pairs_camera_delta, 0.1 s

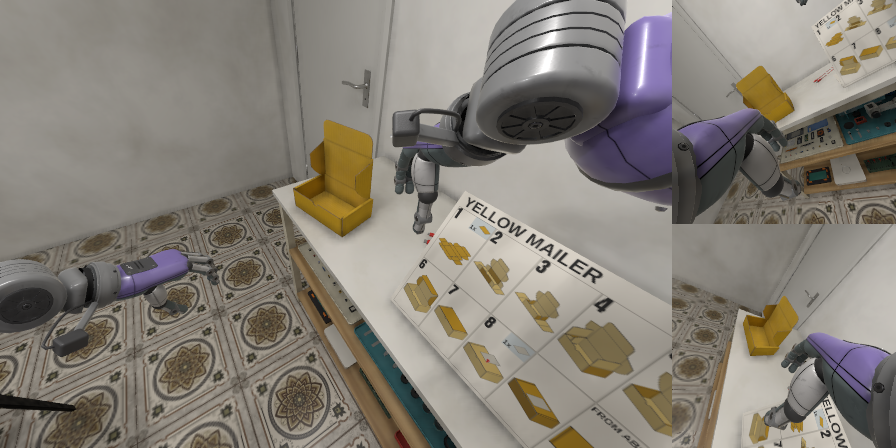R 109 -30 370, 0 71 70, -6 -70 71, 69, tips 15 4 125, 21 88 125, 5 88 125, -12 89 121. L -266 132 489, 16 59 79, -61 69 -39, 56, tips 15 -12 125, 21 -82 125, 4 -83 126, -13 -82 122. Base. Camera 1313, 0 -75 -66

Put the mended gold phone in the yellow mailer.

R: position x=+0 y=+0 z=+0 grip=+1 thumb thumb_x=+0 thumb_y=+0 thumb_z=+0 index index_x=+0 index_y=+0 index_z=+0 middle middle_x=+0 middle_y=+0 middle_z=+0 | L: position x=+0 y=+0 z=+0 grip=+1 thumb thumb_x=+0 thumb_y=-1 thumb_z=+0 index index_x=+0 index_y=+0 index_z=+0 middle middle_x=+0 middle_y=+0 middle_z=+0 ring ring_x=+0 ring_y=+0 ring_z=+0 | base forward=-3 left=-7 turn_left=+0.6
